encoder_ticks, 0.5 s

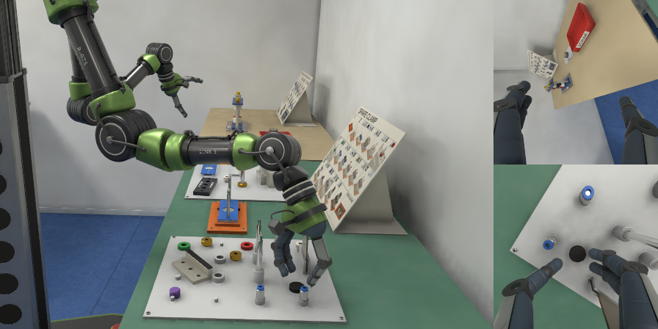R joints 38 18 79 -16 -61 -155, 509 -590 844, 0 0 -100, -50 86 0, 38, tips 0 -28 145, 12 27 146, -12 27 146. L joints 35 -4 130 0 -106 0, 468 490 1026, 71 50 -50, -41 -28 -87, 126, tips 0 75 145, 12 -74 147, -12 -74 147. Torso joints 662. Base. Camera 188 -1301 1282, 27 92 -28, 96 -27 4
2483,2258,2950,1870,1356,280,38,0,-28,145,12,27,146,-12,27,146,2445,2005,3526,2048,845,2048,126,0,75,145,12,-74,147,-12,-74,147,662,0,0,2048

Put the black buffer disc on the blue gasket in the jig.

2481,2252,2913,1862,1396,296,38,0,-28,145,12,28,146,-12,27,147,2445,2005,3526,2047,845,2048,126,0,75,145,12,-74,147,-12,-74,147,662,0,0,2048
